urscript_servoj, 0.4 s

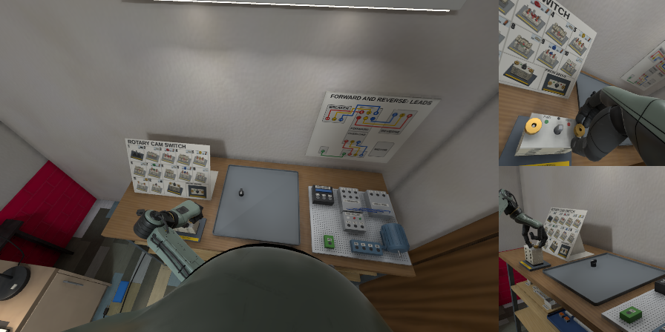R joints -62 6 98 -37 -99 78, 398 337 110, 0 0 -100, 91 -41 0, 30, tips 19 32 148, 31 81 149, 8 81 149, -13 48 79. Torso joints 843. Base. Camera 103 15 952, 60 13 -79, 21 -98 0
servoj([-1.0789, 0.1008, 1.7172, -0.6517, -1.7229, 1.3641])
rq_move(188)
set_thumb([0.019, 0.032, 0.148])
set_index([0.031, 0.081, 0.149])
set_middle([0.008, 0.081, 0.149])
set_ring([-0.013, 0.048, 0.079])
set_torso([0.843])
set_base([0.000, 0.000, 0.0000])

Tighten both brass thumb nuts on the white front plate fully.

servoj([-1.0795, 0.1067, 1.7799, -0.6532, -1.7545, 1.2942])
rq_move(190)
set_thumb([0.020, 0.032, 0.149])
set_index([0.031, 0.082, 0.149])
set_middle([0.008, 0.081, 0.150])
set_ring([-0.013, 0.049, 0.079])
set_base([0.000, 0.000, 0.0002])
